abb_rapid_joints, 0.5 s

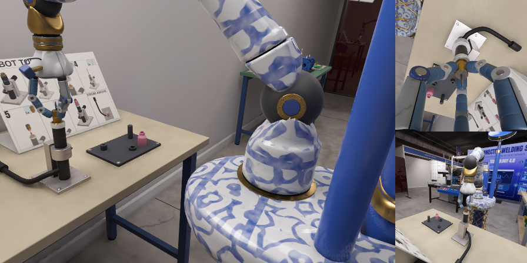R joints -11 36 0 80 0 64 17, 585 99 199, 0 0 -100, 99 -11 0, 16, tips 0 -15 146, 14 9 146, -13 9 146. Torso joints 531. Camera -16 543 450, 40 -83 -38, -88 -46 7
MoveAbsJ [-11.0,36.2,-0.5,80.1,0.3,63.6,16.9], vmax, fine, tool0;
g_MoveTo 15.6;
Set_thumb [0.0,-14.9,145.5];
Set_index [13.7,8.7,145.9];
Set_middle [-13.4,9.2,145.8];
Set_torso [530.7];

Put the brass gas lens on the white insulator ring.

MoveAbsJ [-19.1,36.8,-13.0,80.0,8.7,64.1,68.5], vmax, fine, tool0;
g_MoveTo 0.9;
Set_thumb [0.0,-7.9,142.4];
Set_index [3.2,4.5,140.9];
Set_middle [-4.0,3.4,140.9];
